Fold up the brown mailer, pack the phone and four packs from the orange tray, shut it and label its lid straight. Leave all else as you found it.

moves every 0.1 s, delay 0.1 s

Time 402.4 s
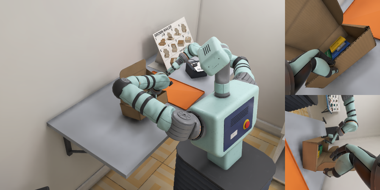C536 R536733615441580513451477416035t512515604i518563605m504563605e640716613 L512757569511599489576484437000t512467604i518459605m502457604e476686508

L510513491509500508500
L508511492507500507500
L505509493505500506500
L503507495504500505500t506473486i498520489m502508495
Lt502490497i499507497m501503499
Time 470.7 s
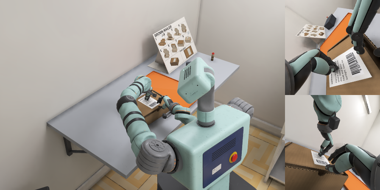C536 R521753567452572550489439578012t513527605i518552605m503552605e604778508 L504757586488599508463503407000t511459602i517464603m504461604e480698493

R511491506505498501500t500495500i500505500m500505500
R522484514509496501500t500489500i500511500m500511500 L499505498
R530481521511495500500 L500499498500501501500
R535481526511494499500t500493500e552479527 L502493497500502501500
R537481529511493498500e558471529 L510493489500502500500e495486498
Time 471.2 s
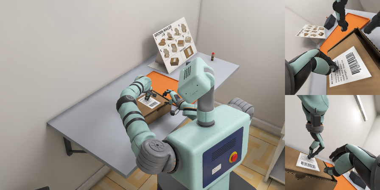C536 R531747574448565556485429569032t512517605i518562605m503562605e616775514 L504757586487599508462502408000t511459602i517463603m504461604e480698493

R537481530511493497500e556465524 L517497481
R536482528510493497500e551462518 L511504484
R534484527509494497500 L504509493
R527488523507495497500 L500508497
R519491517505497498500 L499505498
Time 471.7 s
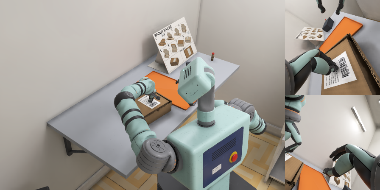C536 R551738590444557560472419552035t512516605i518563605m503563605e645756525 L509758581488599508461503408000t511459602i517464603m504461604e478692491

R510495510503499499500 L499500498
R503498503 L498494496
R500498499501500500500 L491493489
L486496482
L489503486
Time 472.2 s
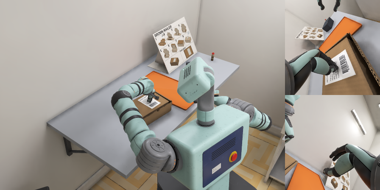C536 R555736594443556561470418548035t512516605i518563605m503563605e651750526 L507756578488599508461502408000t511459602i517463603m504461604e475690490

L496509494
L500508499
L500505499
L500499499
L502494497
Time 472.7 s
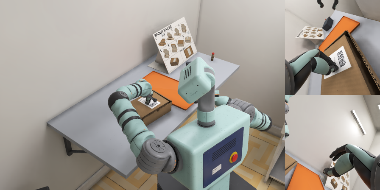C536 R555736594443556561470418548035t512516605i518563605m503563605e651750525 L505758576488599508460502408000t511459602i517464603m504461604e472690488

L510493489
L517496481e504483500
L513504485e506491502
L505510494
L500508499
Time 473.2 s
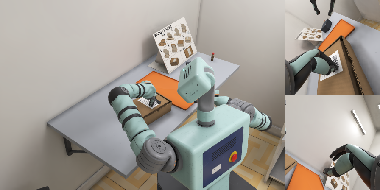C536 R555736594443556561470417548035t512516605i518563605m503563605e651750525 L510758571488599508460503408000t511459602i517463603m504461604e473684488

L500505499
L500499499
L501493500
L508492507
L515496513
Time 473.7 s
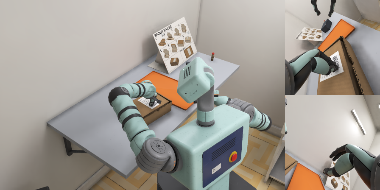C536 R555737594443556561470418548035t512516605i518563605m503563605e651750525 L510757572488599508461502408000t511459602i517463603m504461604e473684488

L511505510
L503510503
L499507499
L499505498
L499499499
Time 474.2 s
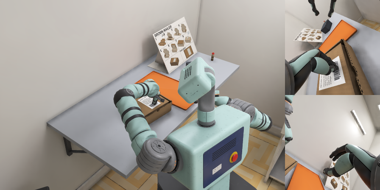C536 R555736594443556561470417548035t512516605i518563605m503563605e651750525 L514758576488599508461503408000t511459602i517464603m504461604e477688491

L501494500
L508492507
L514495513
L511504509
L504510502
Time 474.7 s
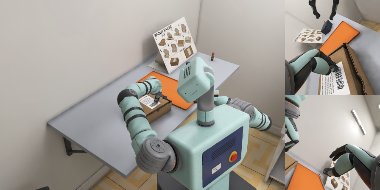C536 R555736594443556561470418548035t512516605i518563605m503563605e651750525 L518757580488599507460502408000t511459602i517463603m504461604e481690493

L499508499
L498505498
L499499498
L497493500
L489492508
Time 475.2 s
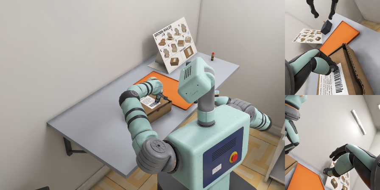C536 R555737594443556561470418548035t512516605i518563605m503563605e651750525 L519758580488599507460502408000t511459602i517463603m504461604e483692493

L483495514
L487504509
L495510502
L499507499
L499506498i497519488
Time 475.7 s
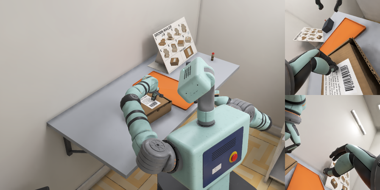C536 R555736594443556561470417548035t512516605i518563605m503563605e651750525 L514758585488599508461502408000t511459602i517464603m504461604e484697494

hold
hold
Lt504485493i499508496m500504498
hold
Lt504483492i499509495m500505497
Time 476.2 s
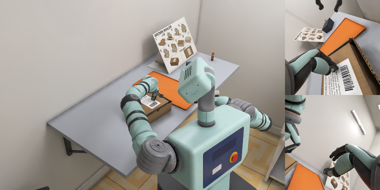C536 R555736594443556561470417548035t512516605i518563605m503563605e651750525 L514758585488599508461503408000t511460602i517464603m503460604e484698494

L499499499t507473484i499516490m501509495e502496501
L499489499
L497478494t507472482i498518489m502510494
L496470486t507471480i498519487
L491470475503498500500t505479487i498512492m500505496
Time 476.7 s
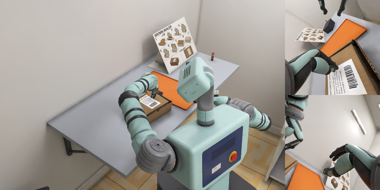C536 R555737594443556561470418548035t512516605i518563605m503563605e651750526 L512750583488599508461502408000t511458602i517463603m503460604e480690492

L484474465507497500500t503502498i501492501m500490500
L479479459508496499500t502524503i500477503m500484502
L477483456508495498500t501528503i501478502m500484501
L477485455508495498500t502525504i501481501m501484501
L478486455508495498500i499491500
